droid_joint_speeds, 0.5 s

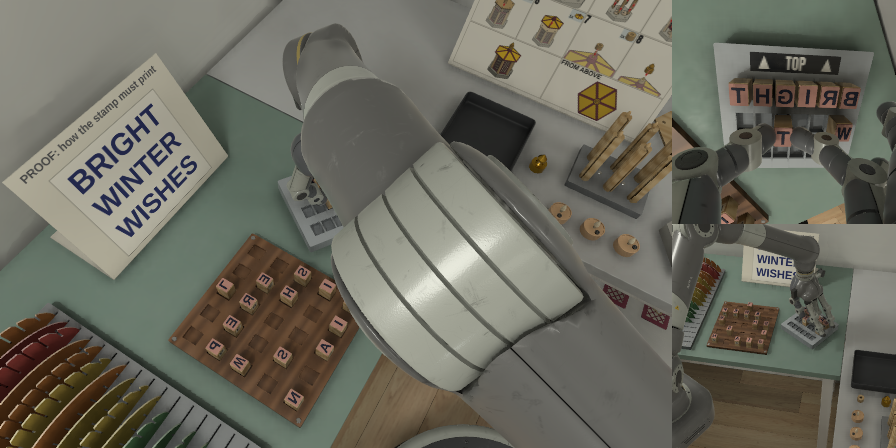R joints -30 57 -43 84 21 66 55, 692 12 54, -1 -7 -100, -8 -99 7, 13, tips 0 -20 175, 30 95 177, 0 16 177, -30 102 174. Torso joints 755. Camera 310 263 749, 40 -28 -87, -51 -86 5

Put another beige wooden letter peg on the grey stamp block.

[0.01, 0.02, 0.01, 0.00, 0.01, -0.02, 0.00, 1.00, 0.000, 0.000, 0.000, 0.000, 0.000, 0.000, 0.000, -0.003, 0.000, 0.000, 0.000, 0.000, 0.000]
